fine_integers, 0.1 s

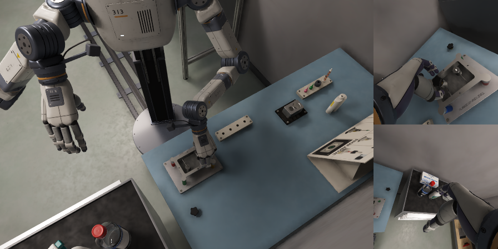R 544 -154 551, 0 0 -100, 100 0 0, 96, tips 15 -12 123, 21 106 124, 4 106 125, -13 107 122, -28 104 102. L 503 164 108, 1 -1 -100, -98 -21 0, 50, tips 15 -14 124, 24 -80 125, 6 -79 125, -10 -40 66, -22 -39 59. Base. Camera 907 81 1156, -47 4 -88, 15 99 -4
54381,-15427,55073,22216,22211,-7,9600,1496,-1196,12309,2111,10564,12424,396,10617,12530,-1254,10667,12163,-2814,10435,10223,50326,16424,10803,24407,-19753,151,4998,1510,-1444,12415,2398,-7951,12513,642,-7933,12489,-1021,-3993,6600,-2151,-3944,5922,0,0,0

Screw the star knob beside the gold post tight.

54395,-15436,55068,22216,22213,0,9600,1493,-1192,12310,2112,10562,12425,393,10616,12531,-1256,10666,12164,-2815,10434,10224,50350,16345,10703,27981,-14401,43,5023,1515,-1454,12417,2399,-7956,12511,641,-7938,12485,-1027,-4031,6558,-2149,-3895,5936,4,-9,4
